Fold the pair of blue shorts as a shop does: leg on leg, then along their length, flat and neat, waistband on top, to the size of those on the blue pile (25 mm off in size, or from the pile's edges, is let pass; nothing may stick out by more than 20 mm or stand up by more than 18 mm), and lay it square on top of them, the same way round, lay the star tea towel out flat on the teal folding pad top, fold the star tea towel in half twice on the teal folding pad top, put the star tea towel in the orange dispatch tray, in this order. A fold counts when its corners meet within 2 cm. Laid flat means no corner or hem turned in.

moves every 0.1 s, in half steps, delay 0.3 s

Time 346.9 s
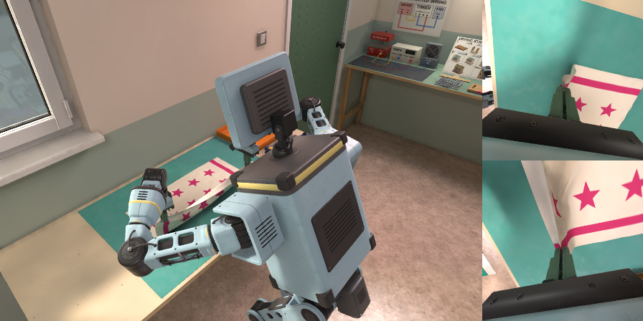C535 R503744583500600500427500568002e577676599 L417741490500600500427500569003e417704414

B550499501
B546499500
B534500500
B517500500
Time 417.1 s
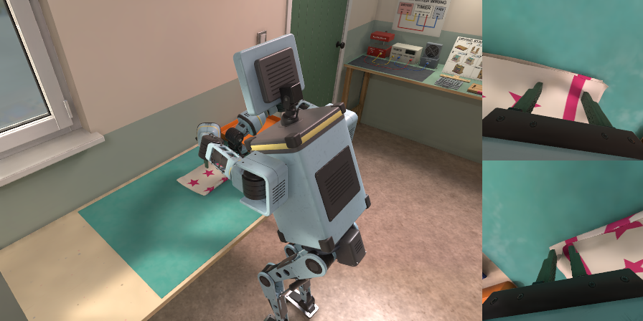C535 R489765605504599510419508443030e548682638 L455768621497600503568500573075e464692545

R508490500507476515507
R510492501509476517500
R509492503509476517507
R509490503509476514500
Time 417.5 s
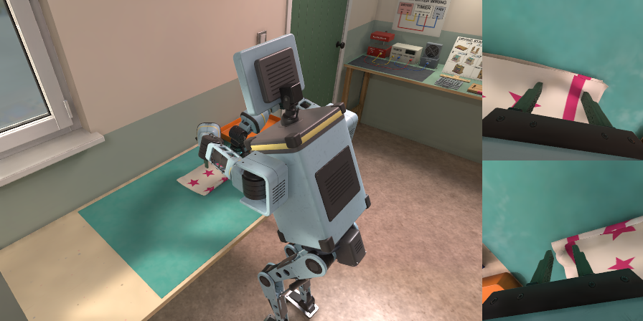C535 R491761605495599513426505433043e550679640 L455768621497600503568500573075e464692545

R507488501509476514506
R506488503507476515500
R504488501507476515503e526488511
R504492501506482511500
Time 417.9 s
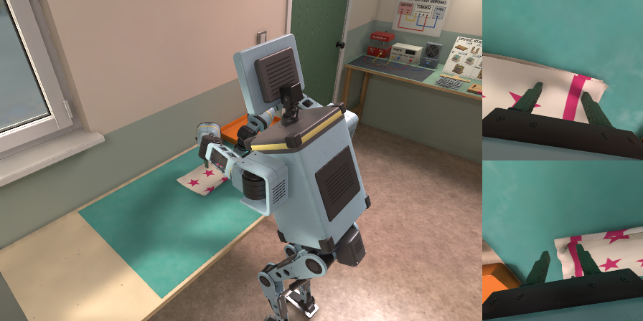C535 R493759605480597517439502421056e556677643 L455768621497600503568500573075e464692545

R501496499504488507500
R500498500
hold
hold
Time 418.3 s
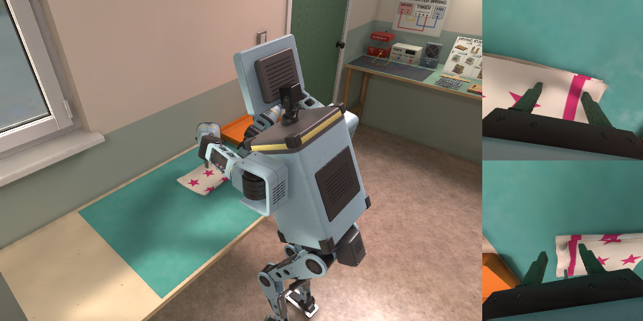C535 R494757605468593518452500413060e561675645 L455768621497600503568500573075e463692545

R499500504500494503503
R497500511500488506496
R496500521500480508496
R493500527502474513496
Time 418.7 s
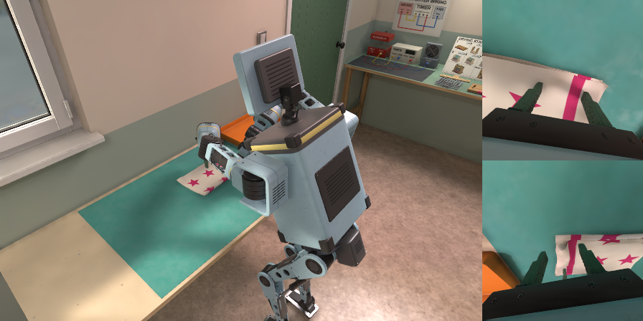C535 R494757605467593518453500412060e562675645 L455768621497600503568500573075e463692545

R493498530502470516500
R495498531502470516500
R493500533502470513496
R492502531502470513500
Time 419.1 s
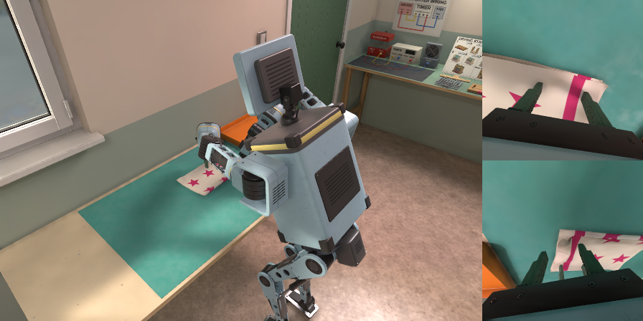C535 R492757610458590512468498405054e568675648 L455768621497600503568500573075e463692545

R483504528500470514496e527496504
R475506529500470514500
R471506527502468516496
R472508526502468516500
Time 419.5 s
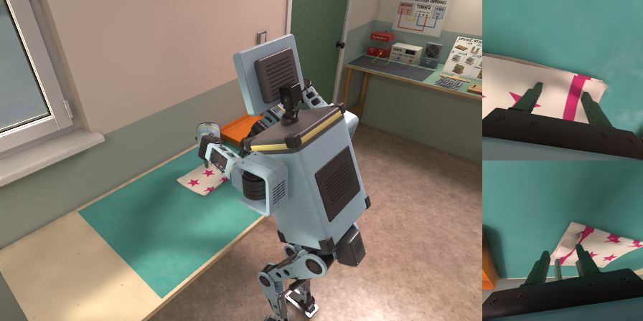C535 R491757616447585502491497400046e578676650 L455768621497600503568500573075e463692545

R472506526500470514496
R473506524502472513500
R479506519501478510496e453448482
R486502514501484507500
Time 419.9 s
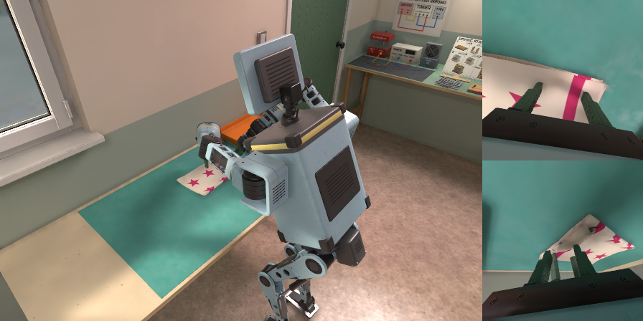C535 R485758622439579489515498401038e580675651 L455768621497600503568500573075e464692545

R493498510501492504496
hold
R501502501500500500496
R500500500
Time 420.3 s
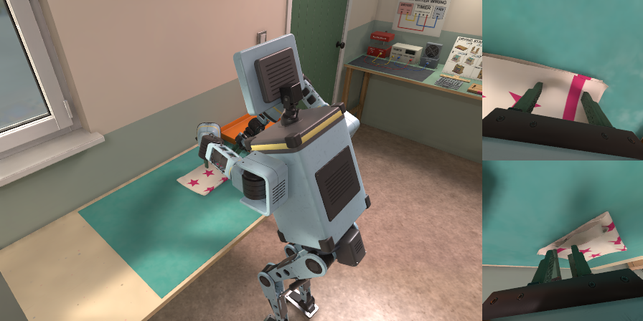C535 R481759626436574481529500404030e570664646 L455768621497600503568500573075e464692545

R500500497499502499496
R500500494499506496500
R503498494499510493496
R506494491497516489500
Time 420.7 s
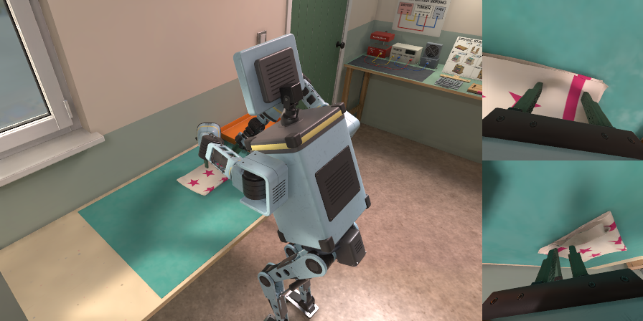C535 R481759626436574481529500404022e569663646 L455768621497600503568500573075e464692545

R504492487496524484496
R506494486496528482500e510524507
R507494487496528482496e504522504
R508494486496528482500
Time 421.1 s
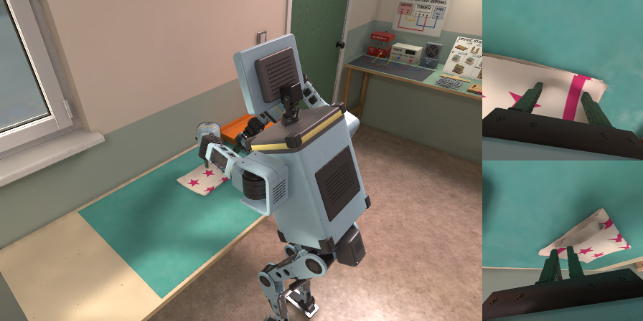C535 R482758624439578485520497402014e573667648 L455768621497600503568500573075e464692545

R506490483496528482497
R508496480496526482500
R504492482496526482500
R504498484496528482500
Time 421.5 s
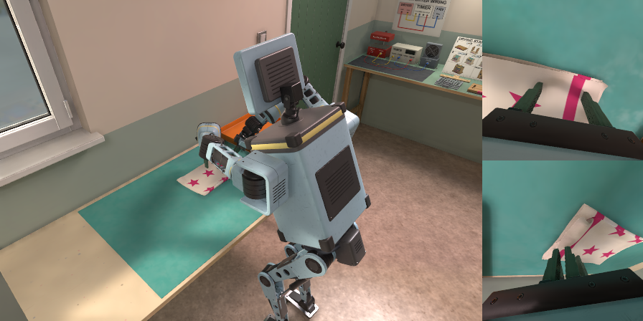C535 R483757621448585495498492400004e574670649 L455768621497600503568500573075e464692545

R503502486496528482500
R504506487496528482500
R504506487496526482500
R504506487494526480500
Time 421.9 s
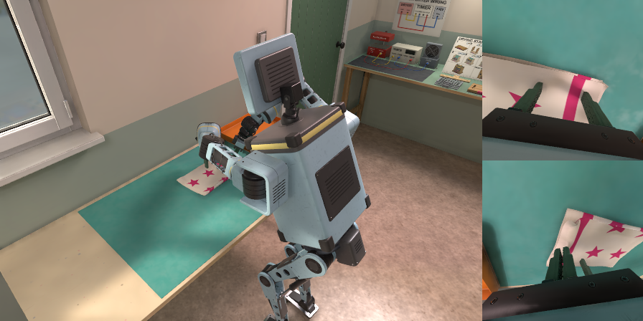C535 R485756617460592501476491403004e568668646 L455768621497600503568500573075e464692546

R504506487494528480500
R504506487496528482500
R506504486496526482500
R507504487496526482500e467494482
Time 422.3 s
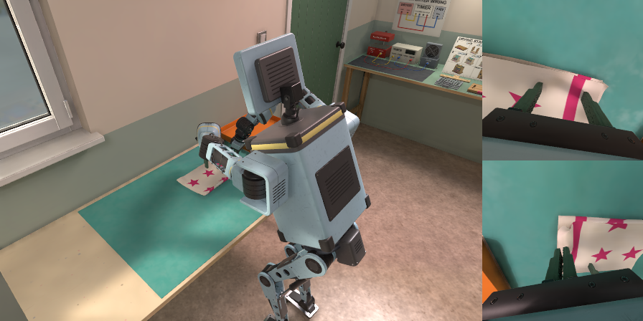C535 R485757615474596504456492410004e561667644 L455768621497600503568500573075e464692545

R506504489496526482497
R504502490497520486500
R503500494497514492500
R503502497499508496500
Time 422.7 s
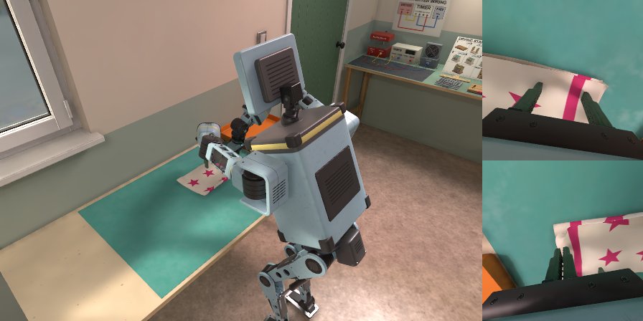C535 R487758612489599505438497421003e554667640 L455768621497600503568500573075e464692545

hold
hold
hold
R499502501
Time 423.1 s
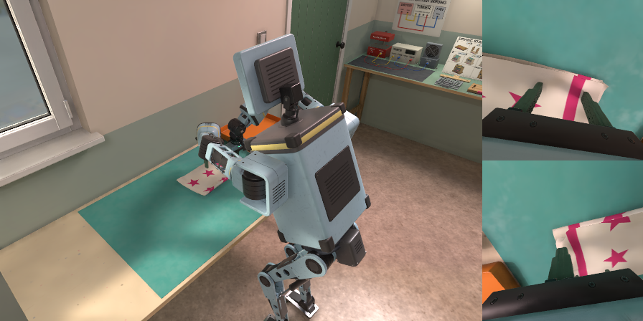C535 R488758610495600505431500427000e551667638 L455768621497600503568500573075e464692545

R499506501
R500512500
R500516500
R500518500
R500518500
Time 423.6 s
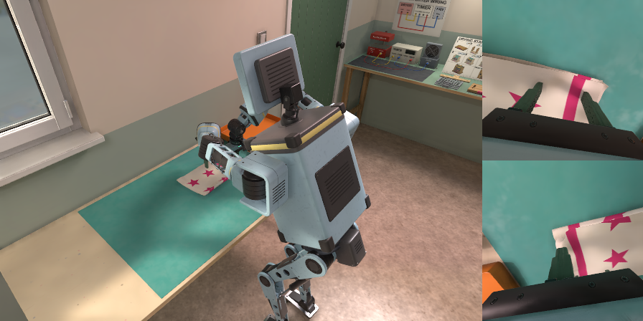C535 R487759610495600505431500427000e551667638 L455768621497600503568500573075e464692545

R500518500
R499518501500498500500
R499518501
R500516500
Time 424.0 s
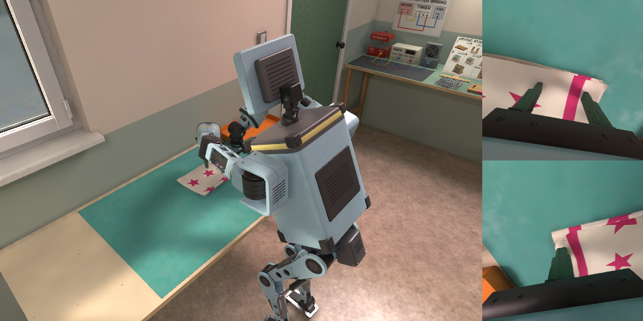C535 R487762610495600505431500427000e550669638 L455768621497600503568500573075e464692545

R500512500
R500508500
hold
R500502500
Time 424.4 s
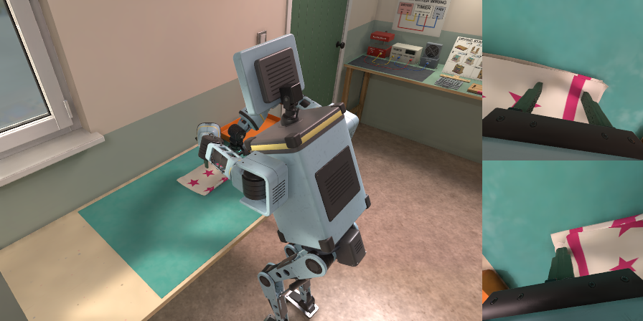C535 R487766610495600505432500427000e549672638 L455768621497600503568500573075e464692545

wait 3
R500502500
hold
R500504500
hold
R500504500
hold
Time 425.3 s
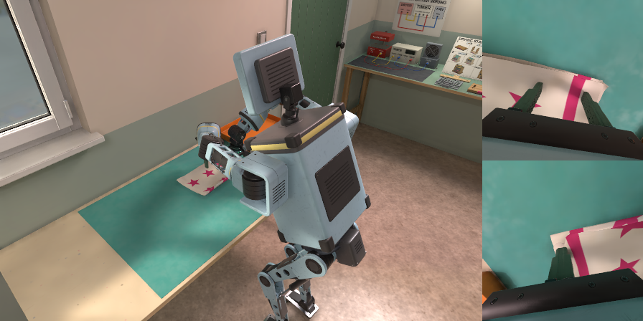C535 R487767610495600505432500427000e549672638 L455768621497600503568500573075e464692545

hold
R499504501
hold
hold
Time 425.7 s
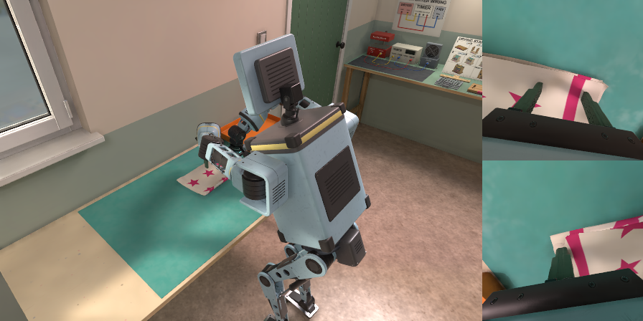C535 R487767610495600505432500427000e549673638 L455768621497600503568500573075e464692545

R500502500
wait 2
R500502500
R503504497
R504502496
R506502497
R506504497
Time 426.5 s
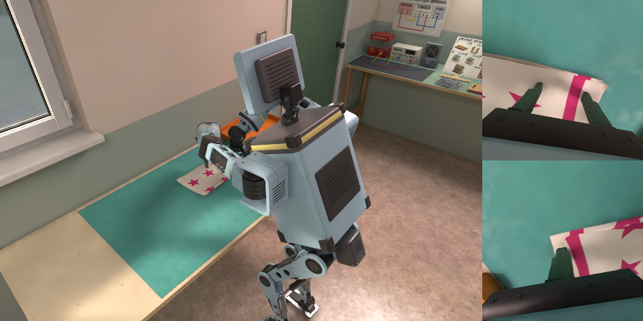C535 R487768610495600504432500427000e549673638 L455768621497600503568500573075e464692545

R506502494
R506502494
R507504496
R507504496
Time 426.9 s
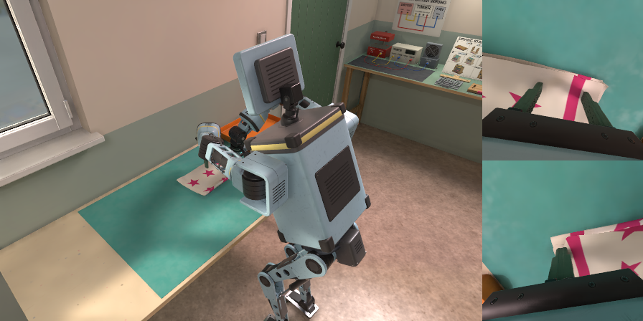C535 R488768609494600505432500427000e549673638 L455768621497600503568500573075e464692545

R507502493
hold
R503504497
hold
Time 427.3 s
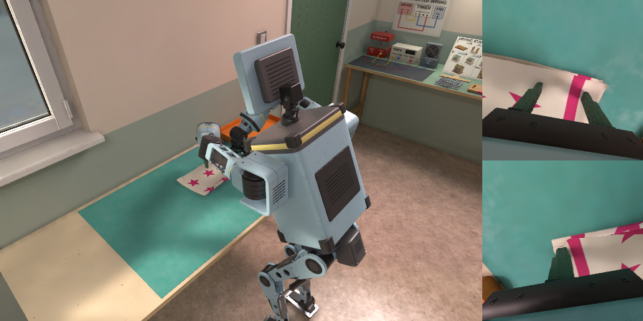C535 R489768608494600505432500427000e550673638 L455768621497600503568500573075e464692545

hold
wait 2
R500498500500500497506 L500500500
R500490500500500497507 L500494500
R499482499500502500500 L500484500
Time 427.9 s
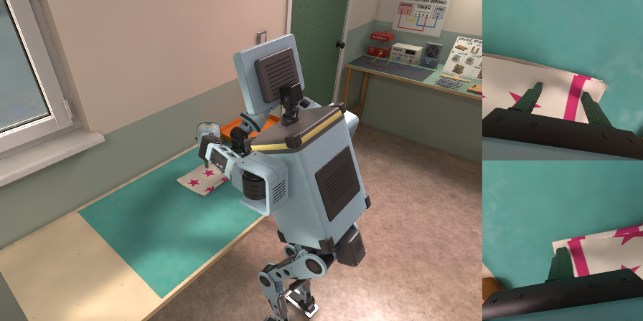C535 R490768608494600505432500427000e550673638 L455768621497600503568500573075e464692545

R499476499501500501514 L501474501499500501496
R503476497504494504500 L501470504501500499500
R507480496507490510518 L501470507504500499496
R508482497509486514500 L500472508507500499500
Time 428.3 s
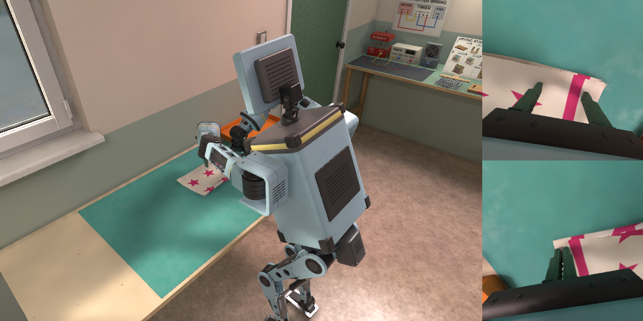C535 R490765608495600505432500427010e550671638 L455766621497600502568500573075e463691545

R508482497513484515521 L504474510508500497496
R510482496513482515500 L503472508508500497500
R508482494513482515511 L504474507507500499496
R506488494510486513500 L503480506507500499500
